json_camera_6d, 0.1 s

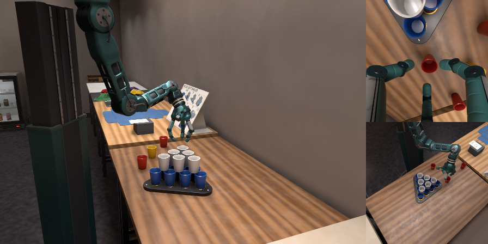R -9 75 1338, -1 96 26, -78 -17 60, 54, tips 0 -35 152, 30 18 152, -31 18 153. Base. Camera 1352, 1 -96 -27
{"arm": {"position": [-0.009, 0.075, 1.338], "rotation": [-0.620, 0.202, -0.758, -0.784, -0.170, 0.596], "gripper": 0.054, "thumb": [0.000, -0.035, 0.152], "index": [0.030, 0.018, 0.152], "middle": [-0.031, 0.018, 0.153]}, "base": [0.000, 0.000, 0.000]}

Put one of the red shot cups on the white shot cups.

{"arm": {"position": [-0.011, 0.102, 1.373], "rotation": [-0.626, 0.208, -0.752, -0.780, -0.174, 0.601], "gripper": 0.054, "thumb": [0.000, -0.036, 0.152], "index": [0.031, 0.018, 0.152], "middle": [-0.031, 0.017, 0.153]}, "base": [0.000, 0.000, 0.000]}
